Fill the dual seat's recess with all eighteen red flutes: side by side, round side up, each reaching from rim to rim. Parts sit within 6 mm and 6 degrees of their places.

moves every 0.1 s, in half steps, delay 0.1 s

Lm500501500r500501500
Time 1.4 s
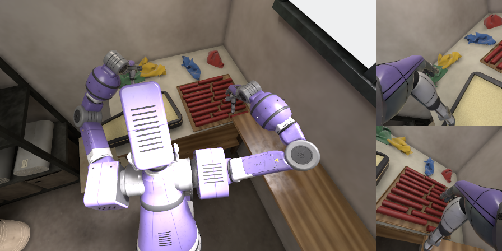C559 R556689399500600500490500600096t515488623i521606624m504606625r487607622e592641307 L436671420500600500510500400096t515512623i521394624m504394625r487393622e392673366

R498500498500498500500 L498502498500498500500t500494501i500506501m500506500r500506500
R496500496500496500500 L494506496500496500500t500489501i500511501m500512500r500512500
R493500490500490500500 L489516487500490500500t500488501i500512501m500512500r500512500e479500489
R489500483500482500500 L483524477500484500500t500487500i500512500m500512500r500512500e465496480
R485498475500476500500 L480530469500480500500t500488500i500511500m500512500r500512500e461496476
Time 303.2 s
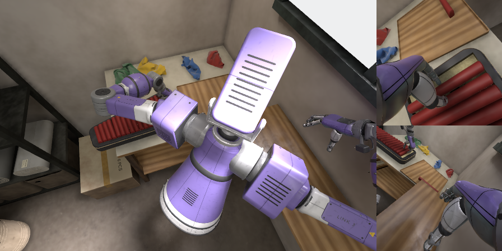C559 R626659334500600500457500590096t515488623i521606624m504606625r487607622e634640247 L467731425468594484418465456018t515476624i515430626m506456574r490459566e418652370

hold
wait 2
L498500498
hold
L498500498
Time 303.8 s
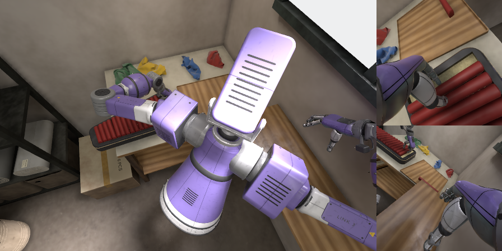C559 R626659334500600500457500590096t515488623i521606624m504606625r487607622e634640247 L466731425468594484418465456018t515476624i515430626m506456574r490459566e418652370

hold
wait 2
L500496502t500504500i500497500
L502492502
L504484502
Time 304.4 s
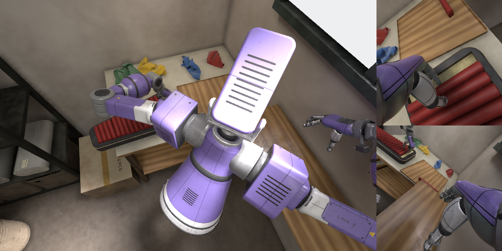C559 R626659334500600500457500590096t515488623i521606624m504606625r487607622e634640247 L466731425468594484418465456019t515477624i515429626m506456574r490459566e418652369

L508474502e500506498
L520468509500496500500
L535468516500490498500
L557476523500480498500
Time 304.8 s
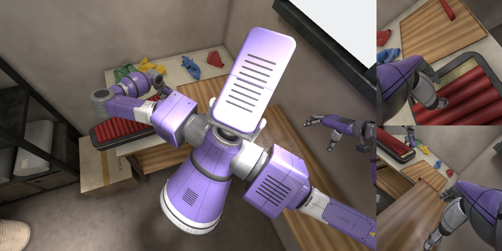C559 R626659334500600500457500590096t515488623i521606624m504606625r487607622e634640247 L468726426469594484418465455024t515480624i515427626m506456574r490459566e418652370

L574486530502472496500
L586494533504468496500
L594496533504466494500e536500576
L594498533504466496500
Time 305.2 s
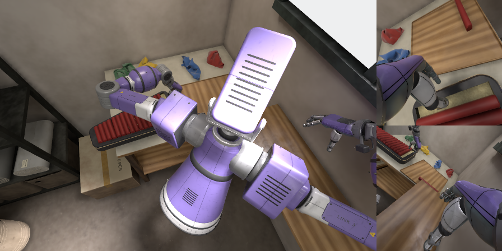C559 R626659334500600500457500590096t515488623i521606624m504606625r487607622e634641247 L485722432475595479429468438024t515480624i515427626m506456574r490459566e424651385

L594498533504466496500
L597498529504464494500
L595502523504464494500
L593500517506466496500
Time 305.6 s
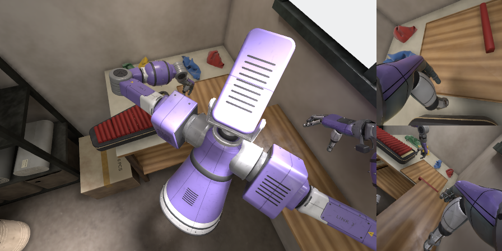C559 R626659334500600500457500590096t515488623i521606624m504606625r487607622e635641247 L503722438482596477443471423024t515480624i515427626m506456574r490459566e432650398

L590498511506466496500e570486566
L588498507506464496500
L586496505506464496500
L586498499504466498500
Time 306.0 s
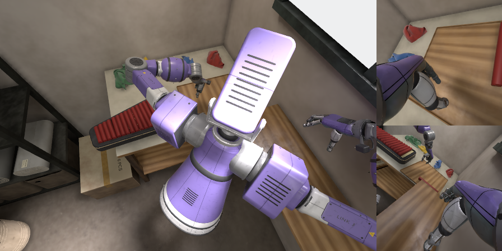C559 R626659334500600500457500590096t515488623i521606624m504606625r487607622e634640247 L522722441490597477463475411024t515480624i515427626m506456574r490459566e447648412

L588494495506466498500
L585496491506464498500e596494543
L583498487506464498500
L579496480506466498500
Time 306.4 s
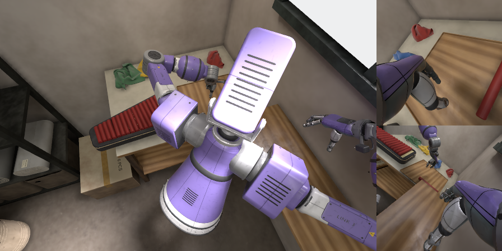C559 R626659334500600499457500590096t515488623i521606624m504606625r487607622e635641247 L542721440498598479489479403024t515480624i515427626m506456574r490459566e470647424

L580494474506466498500
L580496466506466500500e607500514
L576498462506466500500
L570502458506466500500
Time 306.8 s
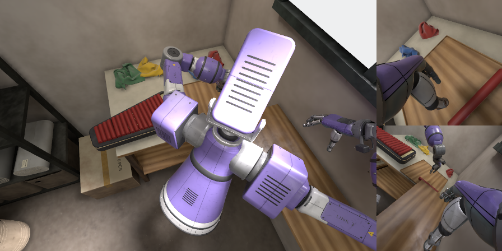C559 R626659334500600500457500590096t515488623i521606624m504606625r487607622e634640247 L559720434503599484513483402024t515480624i515427626m506456574r490459566e492647427

L554514459504468502500
L538524468502480500500
L519540481e536520496
L506554492
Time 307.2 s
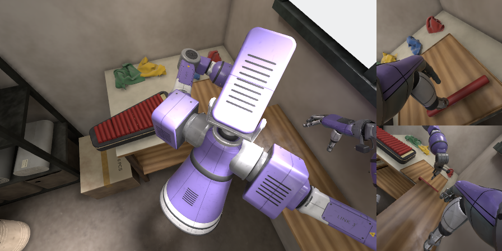C559 R627659334500600500457500590096t515488623i521606624m504606625r487607622e634640247 L569723427505599487531486406024t515480624i515427626m506456574r490459566e504651426

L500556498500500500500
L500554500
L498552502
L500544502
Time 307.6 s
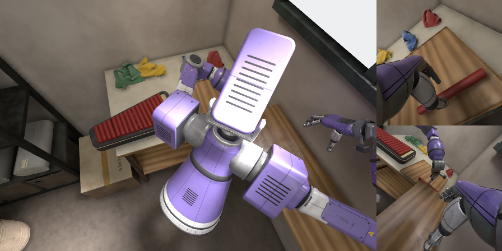C559 R626659334500600500457500590096t515488623i521606624m504606625r487607622e635641247 L570735426505599486531486406024t515480624i515427626m506456574r490459566e507658426

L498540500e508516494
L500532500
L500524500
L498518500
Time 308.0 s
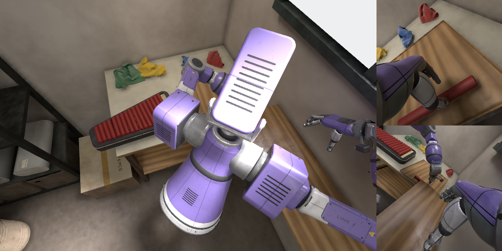C559 R626659334500600500457500590096t515488623i521606624m504606625r487607622e634641247 L570742426505599486531486406024t515480624i515427626m506456574r490459566e508660425

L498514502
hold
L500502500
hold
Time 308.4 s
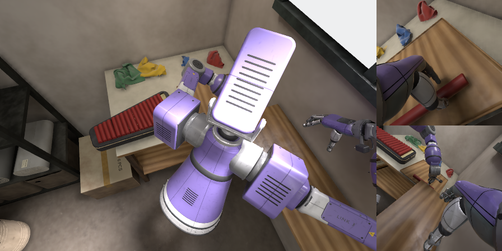C559 R626659334500600500457500590096t515488623i521606624m504606625r487607622e634641247 L570745427505599486531486406024t515481624i515427626m506456574r490459566e509662424

hold
L498500496500498500500
L494500494500496500500
L489500487502492500500
L485500485502490500500
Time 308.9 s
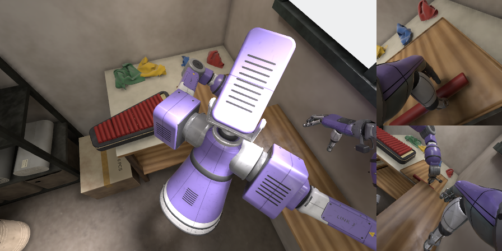C559 R626659334500600500457500590096t515488623i521606624m504606625r487607622e634641247 L569745426505599487532486406024t515481624i515427626m506456574r490459566e509662424

L481500485500492500500
L477500487
L475500489
L474498491
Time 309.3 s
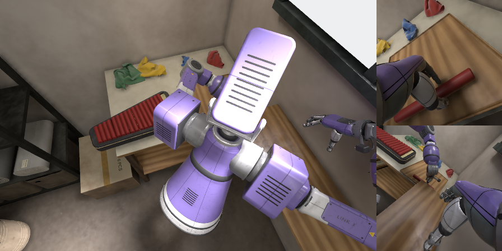C559 R626659334500600500457500590096t515488623i521606624m504606625r487607622e634641247 L565745423506599487537486408024t515481624i515427626m506456574r490459566e506663425

L474498491
L476498491
L480500493e490494503
L488502493
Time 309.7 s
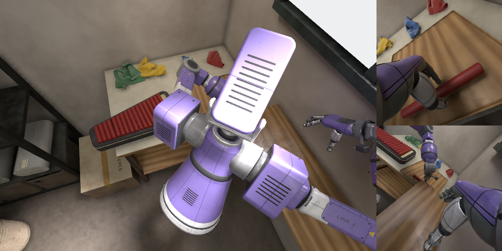C559 R626659334500600500457500590096t515488623i521606624m504606625r487607622e634641247 L559745421506599487537486408024t515481624i515427626m506456574r490459566e502662426

hold
L498500500
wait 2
Lt500496500i500504500
Lt500494500i500506500
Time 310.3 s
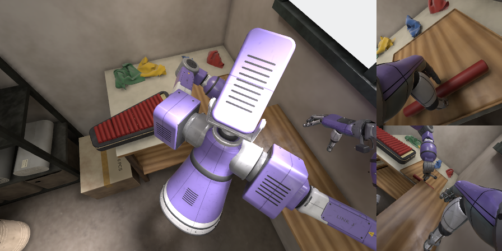C559 R626659334500600500457500590096t515488623i521606624m504606625r487607622e635641247 L558745420506599487537486408024t515481624i515427626m506456574r490459566e501662426

Li500506500
Lt500495500i500506500
Lt500496500i500506500
Lt500496500i500507500
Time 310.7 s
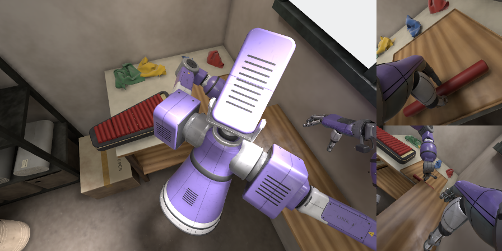C559 R626659334500600500457500590096t515488623i521606624m504606625r487607622e635641247 L558745420506599487537486408014t515474624i515434626m506456574r490459566e501662426

Lt500499500i500503499
Lt500496499i500506498m500500499
Lt500491498i501509497m500500497r500500497
hold
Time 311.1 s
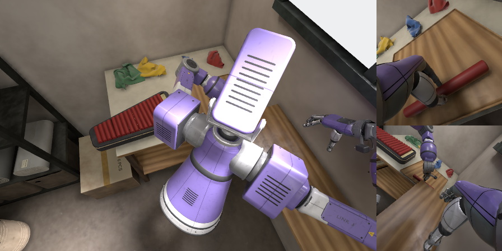C559 R626659334500600500457500590096t515488623i521606624m504606625r487607622e635641247 L558745420506599487537486408012t515474625i515437626m506456574r490459566e501662426

Lt501490498i502509498m500500497r500500497
Lm500500497r500500497
Li501509498m500500497
Lm500500497r500500497
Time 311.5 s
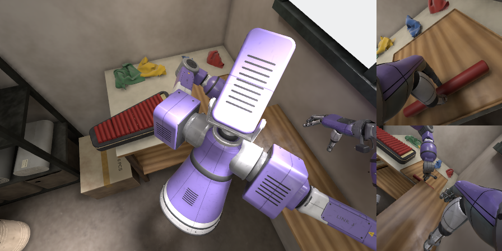C559 R626659334500600500457500590096t515488623i521606624m504606625r487607622e635641247 L558745420506599487537486408011t515473625i516437626m506456570r490459561e501662426

hold
L500498500m500500497r500499497
L498492498
L498484498m500500497r500499498
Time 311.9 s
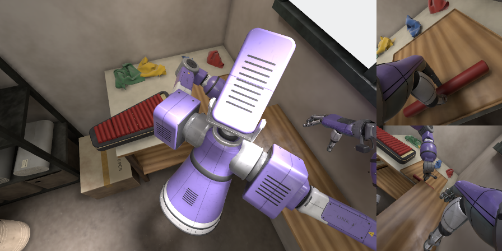C559 R626659334500600500457500590096t515488623i521606624m504606625r487607622e635641247 L558745420506599487537486408011t515473625i515437626m506456567r490459558e501662426

L500472498
L500462498m500499497r500499499
L500452500
L500448502
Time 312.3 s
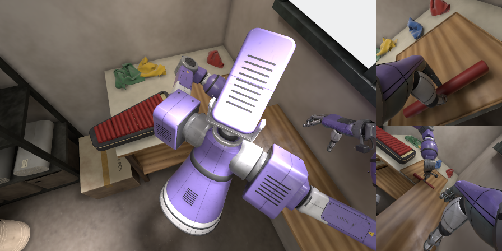C559 R626659334500600500457500590096t515488623i521606624m504606625r487607622e635641247 L558738420506599487537486408011t515473625i515437626m506455563r490458557e499659426

L500444502e494466504
L498448502
L496450508
L493454516498504502500
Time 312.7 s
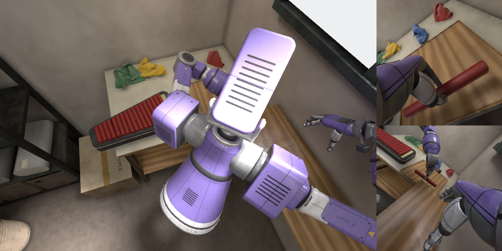C559 R626659334500600500457500590096t515488623i521606624m504606625r487607622e634641247 L558728420506599488537486408012t515473625i515437626m506455563r490457556e498653427

L484466531498516500500
L474480541498528500500
L463492546496534500500e426482496
L455496548496536500500
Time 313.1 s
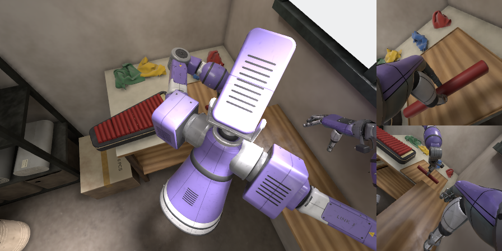C559 R626659334500600500457500590096t515488623i521606624m504606625r487607622e634641247 L554721427504599485524485404012t515473625i515437626m506455563r490457556e486648427

L451498547496536498500
L448500543496534498500
L444498539496534500500
L440496535496536500500
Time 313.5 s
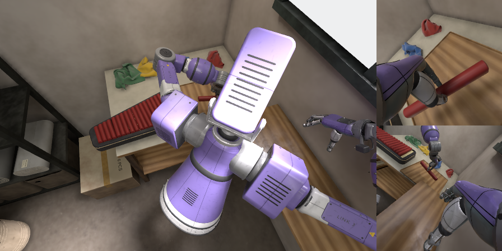C559 R626659334500600500457500590096t515488623i521606624m504606625r487607622e634640247 L545721435501598482502482402012t515473625i515437626m506455563r490457556e472647425

L436498528496536500500
L431502524496536500500
L427502520496536502500
L425500514496536502500
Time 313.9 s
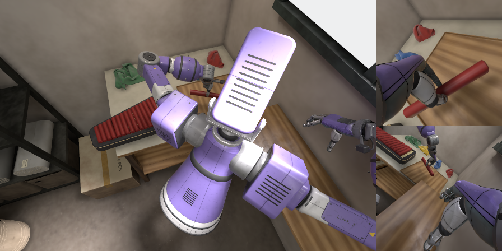C559 R626659334500600500457500590096t515488623i521606624m504606625r487607622e634640247 L529721442495598479474479406012t515473625i515437626m506455563r490457556e451648415

L424498504498534502500
L422496494498534502500
L421496488496536502500
L421498484496536502500
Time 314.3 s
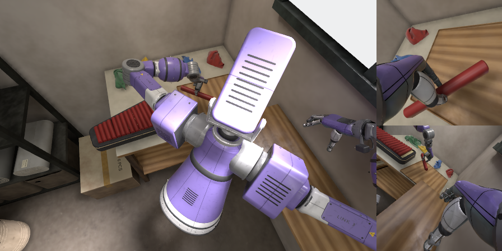C559 R626659334500600500457500590096t515488623i521606624m504606625r487607622e634640247 L515720442489597479455477414012t515473625i515437626m506455563r490457556e440649407

L419500481496536502500e446514433
Re500502500 L415504477496536504500
L413506473496536504500e454516427
Re498494498 L413504471498536504500
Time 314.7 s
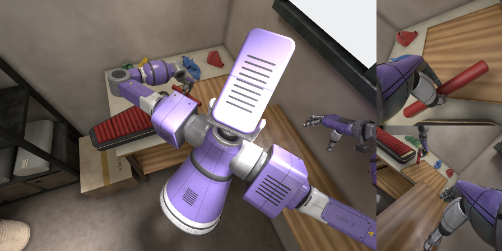C559 R626659334499600500457500590096t515488623i521606624m504606625r487607622e635641247 L498720438483596480435474429012t515473625i515437626m506455563r490457556e428651393

L418506467498536504500e466514430
L426502466498536504500
L440512471496526504500
L455518481498518502500
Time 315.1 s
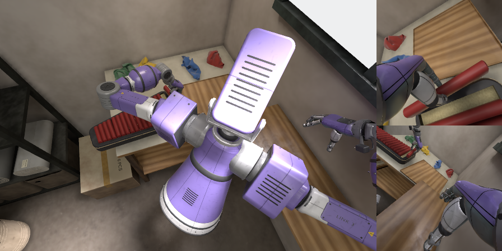C559 R626659334500600500457500590096t515488623i521606624m504606625r487607622e635641247 L481721432476596484420471448012t515473625i515437626m506455563r490457556e420653378

L474526491
L488530495
L496526498e502506504
L498520500500500502500
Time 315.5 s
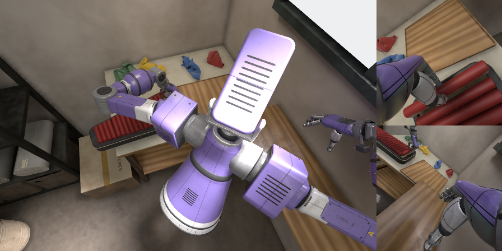C559 R626659334500600500457500590096t515488623i521606624m504606625r487607622e635641247 L474726429474596486416470455012t515473625i515437626m506455563r490457556e419653374

L500512500t500490497r500499499
hold
hold
hold
